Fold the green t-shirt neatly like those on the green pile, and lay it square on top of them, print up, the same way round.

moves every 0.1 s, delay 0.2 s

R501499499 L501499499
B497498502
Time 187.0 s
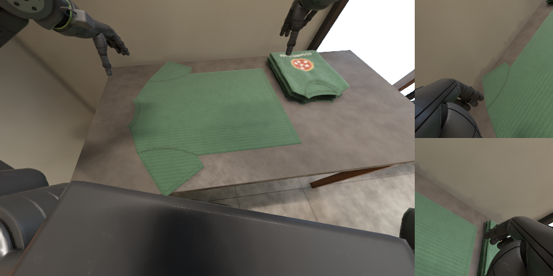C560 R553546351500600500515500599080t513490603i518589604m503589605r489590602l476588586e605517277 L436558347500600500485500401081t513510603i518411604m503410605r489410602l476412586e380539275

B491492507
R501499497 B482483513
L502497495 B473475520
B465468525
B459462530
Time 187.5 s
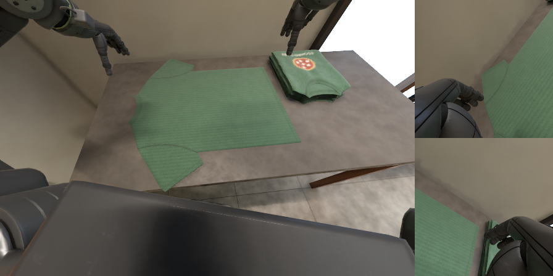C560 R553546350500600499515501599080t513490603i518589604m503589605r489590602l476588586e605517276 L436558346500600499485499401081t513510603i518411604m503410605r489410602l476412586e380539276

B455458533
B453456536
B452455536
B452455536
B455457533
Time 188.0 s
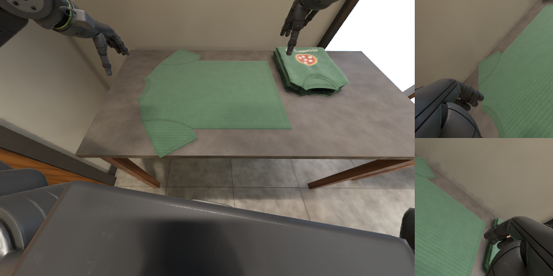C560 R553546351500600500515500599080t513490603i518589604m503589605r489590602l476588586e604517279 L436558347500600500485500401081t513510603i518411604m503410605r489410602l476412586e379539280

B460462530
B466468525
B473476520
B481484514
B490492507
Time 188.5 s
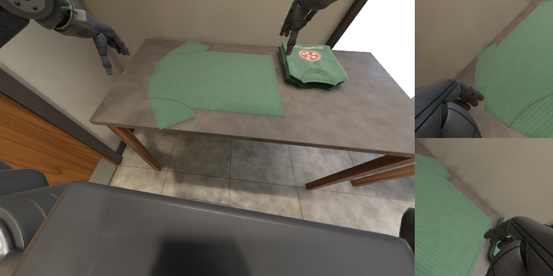C560 R553546352500600500515500599080t513490603i518589604m503589605r489590602l476588586e603517279 L436558347500600500485500401081t513510603i518411604m503410605r489410602l476412586e379539279

hold
hold
R499500500
hold
hold
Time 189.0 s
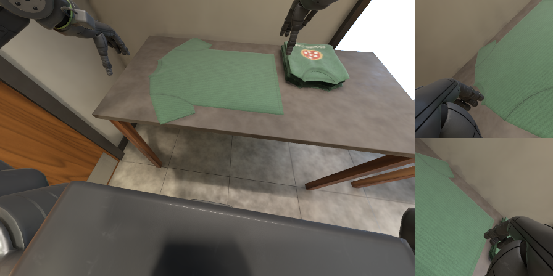C560 R553547351500600499515501599080t513490603i518589604m503589605r489590602l476588586e605517277 L436558347500600500485500401081t513510603i518411604m503410605r489410602l476412586e380539275

hold
hold
hold
hold
hold
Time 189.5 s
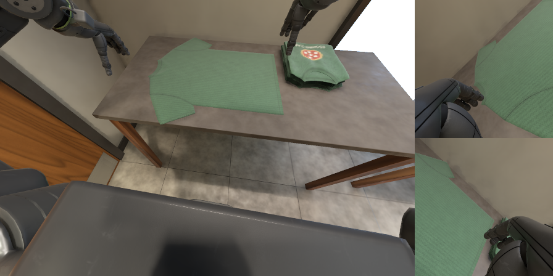C560 R553546351500600500515500599080t513490603i518589604m503589605r489590602l476588586e605517277 L436558347500600500485500401081t513510603i518411604m503410605r489410602l476412586e380539275

hold
R501497499 L501496499
R501491499e499491501 L501490499e501491501
R500482499e499483501 L501482499e501482501
R500473498e499476501 L500473498e501475501
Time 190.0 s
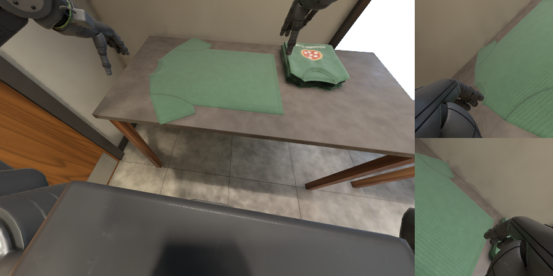C560 R553546351500600500515500599080t513490603i518589604m503589605r489590602l476588586e605517277 L436557347500600500485500401081t513510603i518411604m503410605r489410602l476412586e380539275

R501470498e499474501 L500470498e501474502
R501470498e499474501 L500469498e501473502
R501472499e499474501 L501472499e501473502
R501474499e499475501 L501474499e501474501
R501475499e499476501 L501475499e501475501
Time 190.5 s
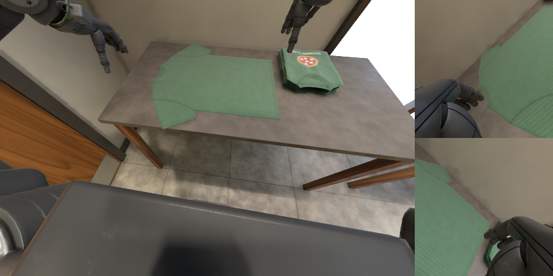C560 R553545351500600500515500599080t513490603i518589604m503589605r489590602l476588586e605517277 L436556347500600500485500401081t513510603i518411604m503410605r489410602l476412586e380540275

R501477499e500477501 L500477499e500477501
R500477499e500476501 L500476499e500476501
R500480499e501477501 L500480499e500476500
R500486498e501483501 L501486498e500482500
hold
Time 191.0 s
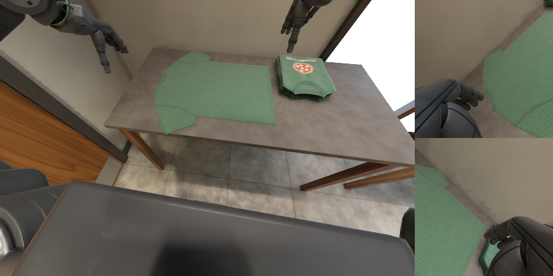C560 R553545351500600500515500599080t513490603i518589604m503589605r489590602l476588586e604517277 L436556347500600500485500401081t513510603i518411604m503410605r489410602l476412586e380540275

R501498498
hold
hold
hold
R501500499 L501500499m500501500r500501500
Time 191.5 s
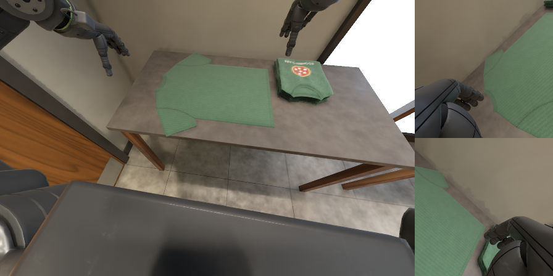C560 R553547351500600500515500599080t513490603i518589604m503589605r489590602l476588586e605517277 L436558347500600500485500401081t513510603i518411604m503410605r489410602l476412586e380539275

R504509499t500506501i500494501m500494500r500494500l500496502e502500498 L503507499t500494501i500506501m500506500r500506500l500504502
R508519500t500511501i500489501m500488500r500488500l500491504e504500495 L504516500t500489501i500511501m500512500r500512500l500509504
R511529501t500511501i500487501m500488500r500488500e506501494 L507524501t500488501i500513501m500512500r500512500
R512535502t500512500i500489500m500488500r500488500l500495502e507507496 L509530502t500488500i500511500m500512500r500512500l500505502
R513539502t500505500i500498500m500499500r500495500l501495502 L510534502t500495500i500502500m500501500r500505500l501505502
R514543502t501519499i500492500m500496500r500495500l501494502 L510538503t501482499i500508500m500504500r500504500l501506502
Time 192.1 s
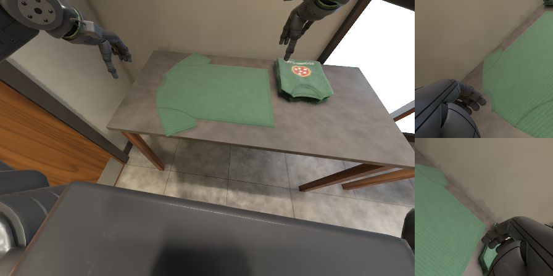C560 R555552352500600500515500599066t513500605i518578606m503579605r490579602l476580589e606517276 L437563347500600500485500401066t513500605i518422606m503421605r490421602l476420589e380540275

R515547502t500503500i500497500m500496500 L511541502t500497500i500503500m500503500r500502500
R516550503t500512499i500494500m500494500r500498500 L512543502t500487499i500507500m500506500
R517552503t499494500i500501500m500498500e508522501 L513545502t499506500i500499500m500502500
R517553503 L513546502
R517555503t500493500 L513547503
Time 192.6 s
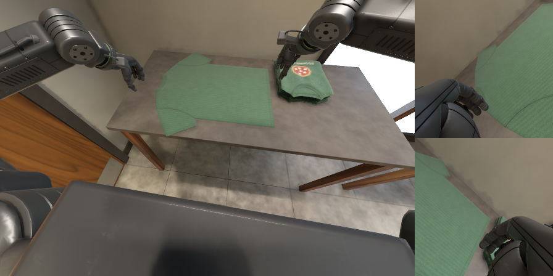C560 R560572353500600500515500599043t513513605i518569606m503571605r490571602l477573592e611525275 L441580349500600500485500401044t513486605i518431606m503429605r490428602l477427592e380544277

R517555503 L513548503t500503500e508507515
R517556503 L514547503e510507518
R518555503 L514546502e511508519
R517554503e501525504 L513546502
R517551503e499523505 L513545502
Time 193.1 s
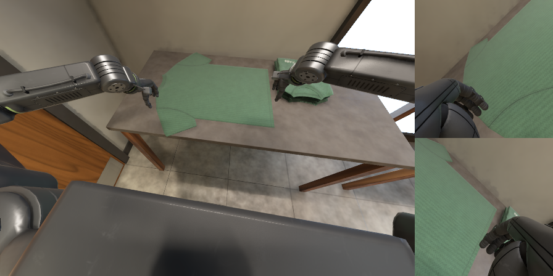C560 R568596355500600499515501599049t513508604i518570606m503570605r490571602l477573592e613536276 L447601351500600500485500401050t512492605i518430606m503430605r490429602l477427592e383547282

R515549503e498522505 L512543502
R515548503e497523506 L512541502
R514543504 L511537502501500500500
R513538503 L510534501
R512534503 L508531500
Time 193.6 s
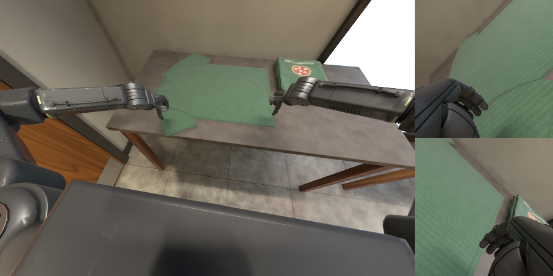C560 R575619357500600499515501599049t513508604i518570606m503570605r490571602l477573592e613546277 L452621352500600500485500401050t512492605i518430606m503430605r490429602l477427592e388552290

R510529502 L506525500
R507519501 L504516500
hold
hold
R500499499
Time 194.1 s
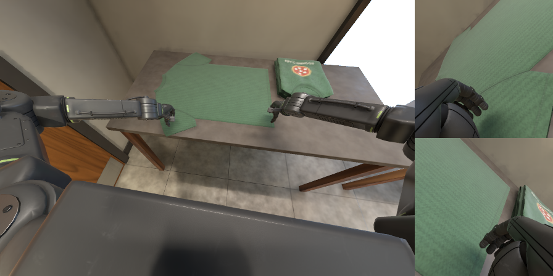C560 R580634359500600499515501599049t513508604i518570606m503570605r490571602l477573592e612554279 L456634353500600500485500401050t512492605i518430606m503430605r490429602l477427592e392558295

hold
hold
hold
L500499498
hold
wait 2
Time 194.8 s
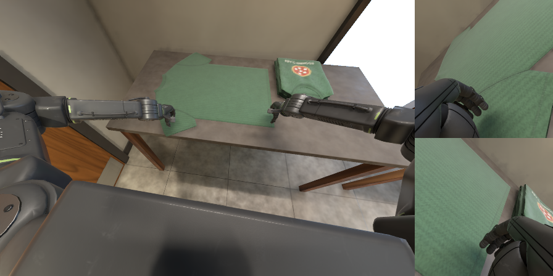C560 R580635359500600500515500599049t513508604i518570606m503570605r490571602l477573592e612554279 L456635353500600500485500401050t512492605i518430606m503430605r490429602l477427592e393558295

R500503500 L500502499
R500507501 L500506498
R499510503 L500510498
R499512503 L500512498
R500511504 L500512498
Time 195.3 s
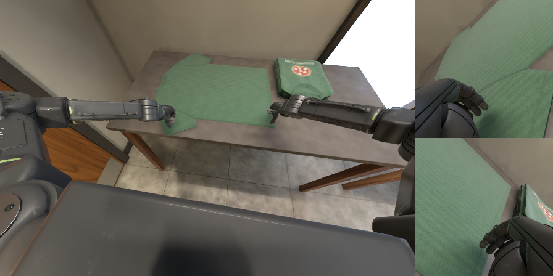C560 R580636360500600500515500599049t513508604i518570606m503570605r490571602l477573592e611555279 L456636353500600500485500401050t512492605i518430606m503430605r490429602l477427592e393559295

R500510503 L499511497
hold
R500502500
L500500499
hold
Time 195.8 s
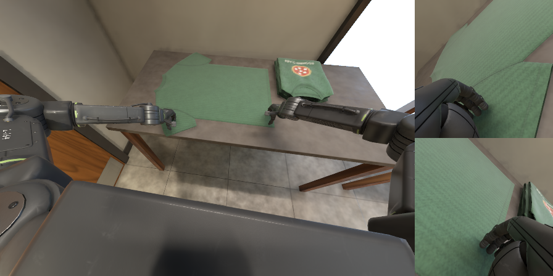C560 R580641361500600499515500599049t513508604i518570606m503570605r490571602l477573592e609558281 L456640352500600500485500401050t512492605i518430606m503430605r490429602l477427592e393561295

hold
R500503499e497499503 L500503499
R500505499 L500505499
R500505499
L500502499
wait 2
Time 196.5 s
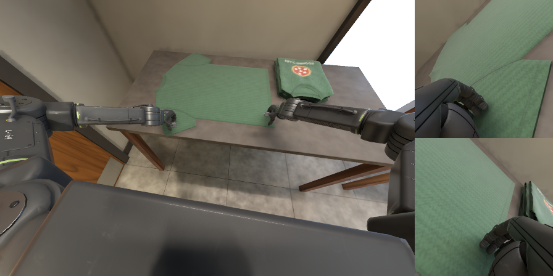C560 R580642361500600500515500599049t513508604i518570606m503570605r490571602l477573592e608558282 L456642352500600500485500401050t512492605i518430606m503430605r490429602l477427592e394562296

hold
R500502499 L500502500
R500505499 L500505500
hold
hold
hold
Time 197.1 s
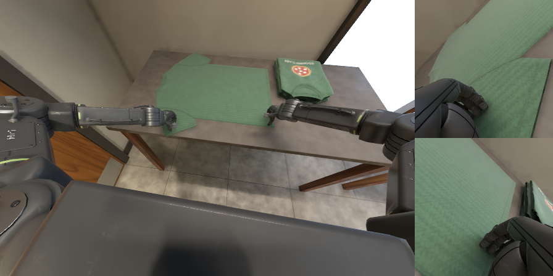C560 R580643361500600500515500599049t513508604i518570606m503570605r490571602l477573592e608559282 L456643352500600500485500401050t512492605i518430606m503430605r490429602l477427592e394562296

L500502499
hold
Rt500503500i500498499m500497500r500497500l500497500 Lt500497500i500502499m500503500r500503500l500503500
Rt500505500i500496500m500495500r500495500l500495500 Lt500495500i500504500m500505500r500505500l500505500
Rt500505500i500495500r500495500l500495500 Li500505500r500505500l500505500
Rt500505500i500495500m500495500r500496500l499496500 Lt501495500i500505500m500505500r500505500l500504500
Rt501514498i500493499r500495500l500495500 Lt501495500
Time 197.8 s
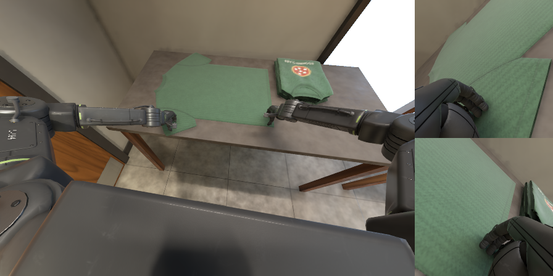C560 R580643362500600500515500599044t513511604i518568605m503568605r490567602l477569592e608559282 L456643353500600501485501401046t512490605i518432605m503432605r490432602l477431592e394563296

Rt502528492i500485497m500493498r500495500l500495500 Lt501486498i500507499m500503499r500505500l500505500
Rt503534487i499481495m500489497r500495500l500495500 Lt503471492i500515497m500507498r500505500l500505500
Rt502519493i500487497m500491498r500494500l500494500 Lt503467488i500519495m500510497r500505500l500505500
Rt500500501i500496500m500495500r500493500l500493500 Lt502482494i500512497m500508499r500506500l500506500
Rt499494504i500498501m500498501r500494500l500494500 Lt500501502i500503500m500505501r500507500l500507500
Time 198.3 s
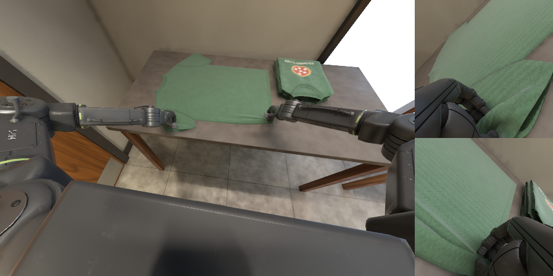C560 R580644361500600500515500599002t514540597i517553603m503557603r490560602l477561592e608559282 L456644353500600500485500401013t514468600i518445604m503440603r490440602l477438592e394563296

Rt499492505i500499501r500495500l500496500 Lt499507504i500501501r500506500l500507500
Rt499492504m500499501r500496500l500496500 L500500498t499508504r500505500l500505500
Rr500497500 Lt499507503i500500501m500501501r500504500l500504500
Rt499496501r500497500l500497500 Lt499505502r500503500l500503500
Rt500496501i500501501m500500501 Lt499504502i500499501r500502500
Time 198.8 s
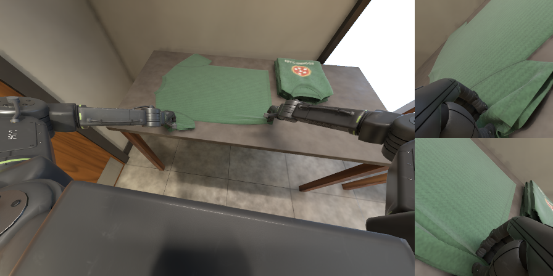C560 R580644361500600500515500599008t513532602i517552604m503554604r490552602l477553592e608559282 L456644352500600500485500401007t514467602i518449604m503446604r490449602l477447592e394563296

Lt500504501r500502500l500502500
Rt500497501 Lt500503501
Rl500499500
Rr500499500 Lt500503501r500501500
Rt500498500i500502500r500500499l500501500 Li500498501r500499500l500499500
Rt500497501i500503501m500502501r500503500l500504500 Lt500504501i500497501m500499501r500496500l500495500
Rt500495501i500504501m500503501r500507500l500507500 Lt500505501i500495501m500497501r500492500l500493500
Ri500504501r500507500l500507500 Lm500497500r500492500l500493500
Rt500496500i500504500m500503500 Lt500505500i500495500m500497500l500495500
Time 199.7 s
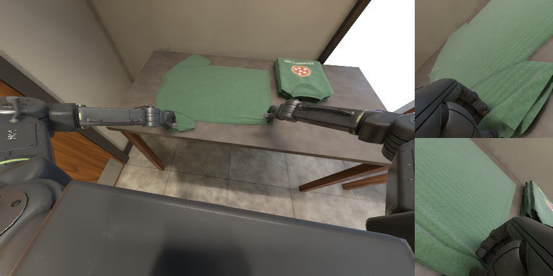C560 R580643362500600500515500599014t513527604i517552605m503554605r490550602l477552592e608559282 L456644352500600500485501401013t513473604i518449605m503446605r490451602l477449592e394563296

Rt500496500i500504500m500503500 Lt500505500i500495500
Ri501504500
Lt500504501
Ri500503501m500502501 Li500497501m500499501
Rt500501500r500498500l500498500 Lt500497500i500500501m500500501r500505500l500504500
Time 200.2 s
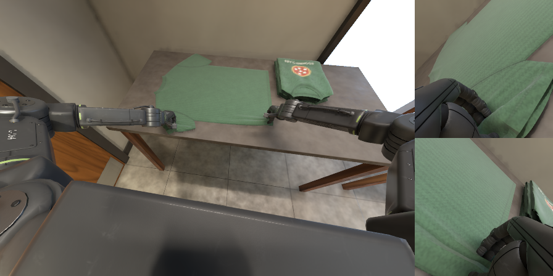C560 R580643362500600500515500599022t513522604i518556605m503557605r490557602l477559592e608559283 L456644352500600500485500401022t513478604i518443605m503443605r490443602l477441592e394563296

Rt500508499i500498500m500499500r500495500l500496500 Lt501490498i500504500m500502500
Rt501514497i500494499m500497499l500496500 Lt501486496i500507498m500504499l500504500
Rt501514496i500493498m500496499l500497500 Lt501491498i500505499r500503500l500503500
Rt501506498i500496499r500498500l500497500 Lt500500501i500501500m500502500l500503500
Rt500499501i500499500r500498500 Lt499505502i500498501r500502500
Rr500498500l500498500 Lt500502501i500499500r500502500l500502500
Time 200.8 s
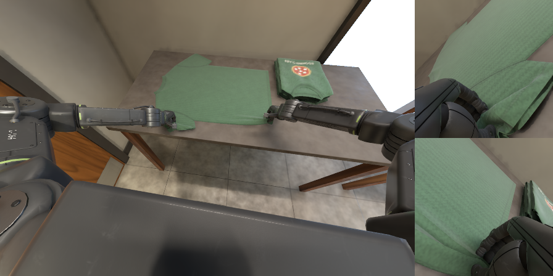C560 R580644362500600500515500599008t513533602i518552604m504554604r490553602l477554592e608559282 L456644352500600500485501401007t514466602i518449604m503446604r490448602l477446592e394563296

Rt501510496i500494498m500496499r500498500 Lt501489496i500506498m500504499r500502500l500502500
Rt503523488i499487495m500492498r500498500l500498500 Lt503476488i499513495m500508497
Rt504527484i499484494m500491497r500498500 Lt504472483i499516493m500510496
Rm500492497r500498500 Lt504476485r500501500l500501500
Ri500483493r500498500l500499500 Lt504478486i500515494m501506498r500501500
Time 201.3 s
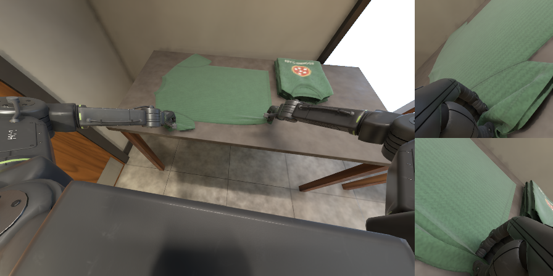C560 R580644361500600500515500599001t514536601i518550604m503551604r490550602l476551592e608559282 L456644352500600500485500401000t514463601i517451603m503450604r490451602l477450592e394563296

Rt503523487i500484494r500498500l500498500 Lt504480489i501514495r500502500l500502500
Rt502519490i499486495m501494498r500498500 Lt503483491i501513496m500505499
Rt501515493i497489496m501495499r500498500l500498500 Lt502485493i500511497m500504499r500502500
Rt501511495i497491497m500496499r500498500 Lt501489495i499509497l500501500
Rt500506498i498493498m500497499l501498500 Lt500494498i499506498m500502500r500502500l500502500
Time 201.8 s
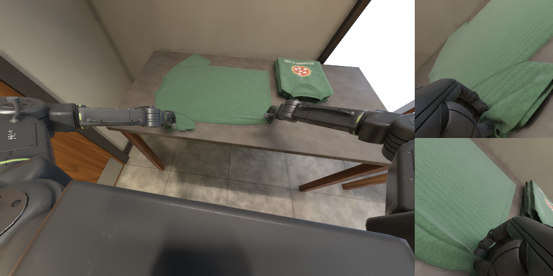C560 R580644362500600500515500599000t514537601i519550604m503549604r489547603l476549592e608559282 L456644352500600500485500401000t514462601i519451604m503452604r490453602l476452592e394563296

Rt500503500i499495499m500498500r500498499 Lt500497499i499505499m500501500
Rt501505499i500494499 Lt500495499i499506499m500502500
Rt502517492i499488496m500494498 Lt502484492i499512496m500505498
Rt505529482i499481491m501490495r500498500l500499500 Lt504472483i499518492m501509496
Rt505530481i499480490 Lt504471482i499519491
hold
Lt505472482i501520491m500509496r500501500l500501500
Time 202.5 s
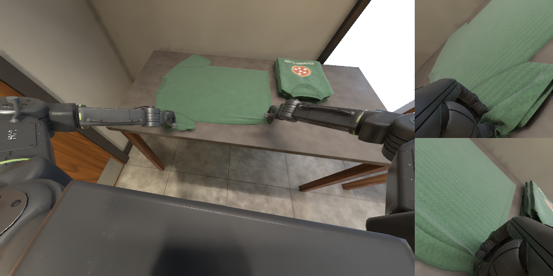C560 R580643362500600500515500599000t512537602i517549605m504548604r489545602l477546592e608559282 L456644352500600501485501401000t513462602i516451605m504453604r490456602l476454592e394563296

Rm500490495l500499500
Ri500479490 Lm500510496
Lt504471481r500501500l501501500
Li499521490
hold
Lr500501500l500501500
hold
hold
Rr500499500
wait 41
R500497498 L500497498
R500492496 L500492497
R500487496 L500488497
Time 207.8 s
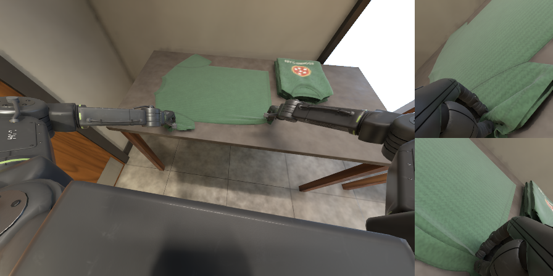C560 R580643362500600500515500599000t512537602i517549605m504548604r489544603l477545592e608559283 L456643352500600501485501401000t513462602i517451605m503454604r490458603l477456592e394563296

R500485495 L499486495i500522490m501510495
R499488492 L498489492
R498494488 L498493488499500500500
R497498485 L498497486t504471481
R498500482 L497499483498500500500
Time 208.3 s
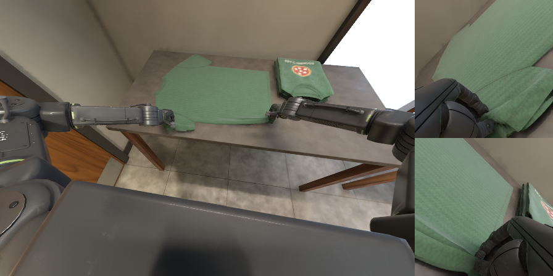C560 R580639359500600500515500599000t512537602i517550605m504548604r489544603l477545592e610557280 L455639350500600500485500401000t514462602i517451605m504454605r490458603l477456592e392561294

R497500479 L497499480
R497500477 L497499478498500500500
R496499476e508498490 L497499476498500501500
R496499476 L497499475498500501500e494497493
R495500475 L495500475498500501500e493496491
